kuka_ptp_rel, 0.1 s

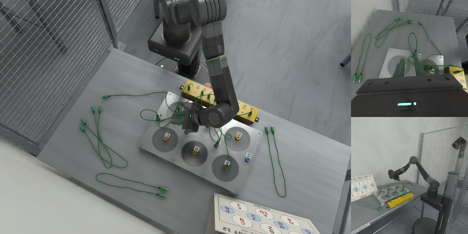R joints -45 53 69 -37 91 131, 553 238 198, 12 -73 -67, -97 -22 7, 25. Torso joints 489. Base. Camera 909 418 1195, -34 -17 -93, -44 90 0

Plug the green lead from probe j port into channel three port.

PTP_REL {A1 0.13, A2 -0.88, A3 3.54, A4 -3.44, A5 -1.51, A6 -4.31}
